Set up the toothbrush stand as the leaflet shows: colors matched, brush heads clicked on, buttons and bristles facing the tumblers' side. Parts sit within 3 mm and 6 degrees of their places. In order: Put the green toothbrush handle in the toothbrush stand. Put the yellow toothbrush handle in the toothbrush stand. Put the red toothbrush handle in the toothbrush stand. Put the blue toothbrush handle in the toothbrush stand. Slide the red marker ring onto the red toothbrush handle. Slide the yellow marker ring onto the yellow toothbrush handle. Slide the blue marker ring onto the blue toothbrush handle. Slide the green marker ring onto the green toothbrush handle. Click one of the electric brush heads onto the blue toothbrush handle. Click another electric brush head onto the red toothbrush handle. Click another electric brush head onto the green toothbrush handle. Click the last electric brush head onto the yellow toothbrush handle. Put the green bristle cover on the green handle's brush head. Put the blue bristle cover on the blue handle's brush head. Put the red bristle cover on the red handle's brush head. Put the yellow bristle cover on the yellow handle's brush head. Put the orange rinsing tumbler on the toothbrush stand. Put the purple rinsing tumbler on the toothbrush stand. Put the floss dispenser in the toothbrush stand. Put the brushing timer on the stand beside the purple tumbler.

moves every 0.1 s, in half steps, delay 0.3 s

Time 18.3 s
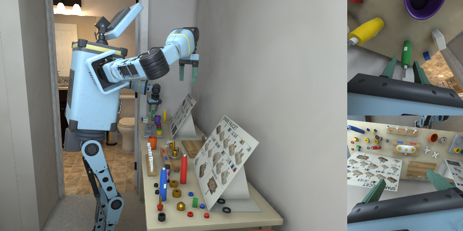C513 R522525542500600500454500589110e486505483 L463612754486594531408500461044e395548728

hold
L500500500500500500460
L500500500500500500460
L500500500500500500460
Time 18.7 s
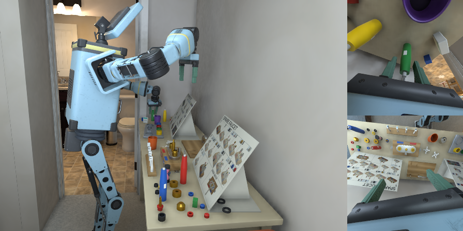C513 R522525542500600500454500589110e486505483 L463615754487594531408500461044e395548727

L500500500500500500470
hold
hold
hold
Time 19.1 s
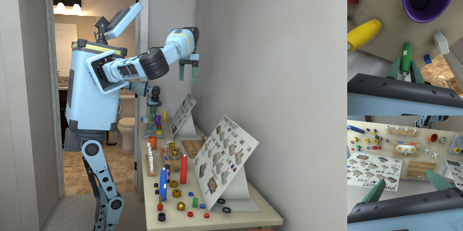C513 R522525542500600500454500589110e486505483 L463615754487594531408500461026e395549727

hold
L501482498
L501464494
L504460488500510500500
L506466480500522500500
L508464472500530500500
L512458465500536500500
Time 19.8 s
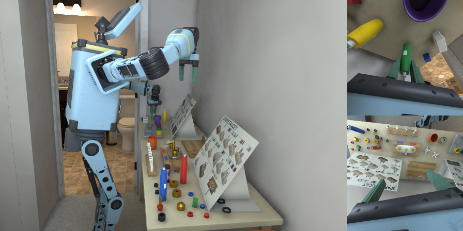C513 R522525542500600500454500589110e486505483 L463611753487594532408500461026e394547728

L513454462500538500500
L512452461500538500500
L513454459499538502500
L512458456499536502500e495480509
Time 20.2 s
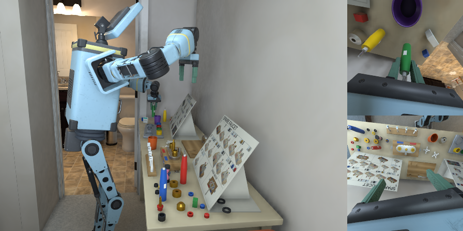C513 R522525542500600500454500589110e486505483 L465602746495594534401500485026e390544731

L512462452500536500500e498480508
L514466448500538500500
L515470447500536500500
L515476447500536500500
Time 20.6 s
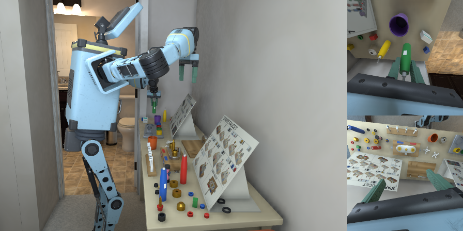C513 R522526542500600500454500589110e486505483 L468592737504594534401500513026e389540732

L513482450500538500500
L512488452500538500500
L513492450500536500500
L515494447500536500500
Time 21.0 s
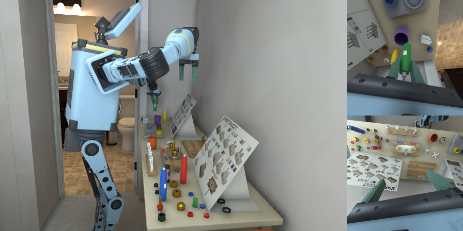C513 R522525542500600500454500589110e486505483 L470587727513594532407500537026e390539733

L516498440500538500500
L517500439499538502500
L515500438499536502500e519498494
L516498436500538500500e519498494
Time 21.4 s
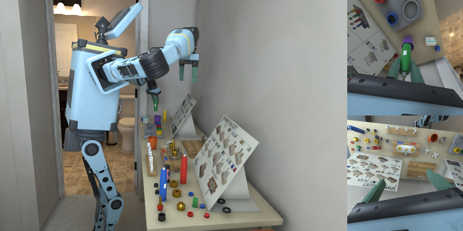C513 R522525542500600500454500589110e486505483 L473585717521594528421500561026e391539732

L515500438500538500500e520502492
L513502437498538499500e522504493
L515500438498536499500
L514500439500536500500
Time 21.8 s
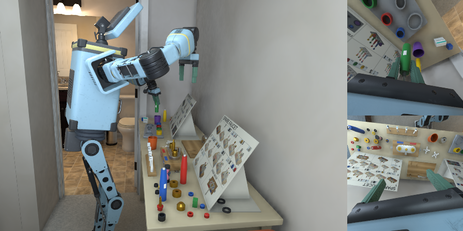C513 R522525542500600500454500589110e486505483 L477585701528594520444499583026e396539730

L513500446500538500500
L511504454500538500500
L509508457500538500500
L509510457500538500500
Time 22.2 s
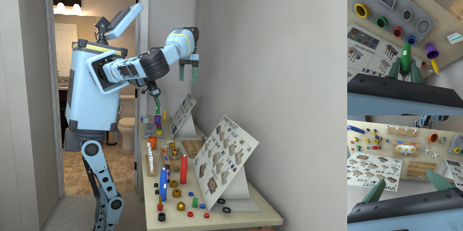C513 R522525542500600500454500589110e486506483 L480585688533594511469500595026e401540729

L510518447500536500500
L512526439500534500500
L512534439500534500500
L510538447500536500500
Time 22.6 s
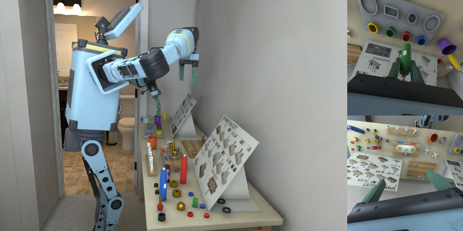C513 R522525542500600500454500589110e486506483 L482587678534594502497499600026e405542726

L506538458500536500500e514510487
L504534471498532499500
L503534481498520499500
L500536487
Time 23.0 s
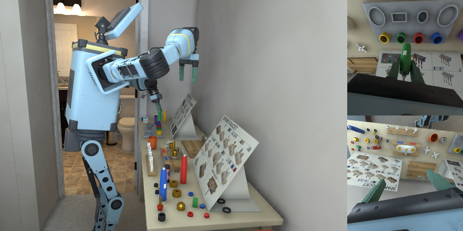C513 R522526542500600500454500589110e486506483 L484593667534594494520499598026e409545723

L502522492
hold
hold
hold
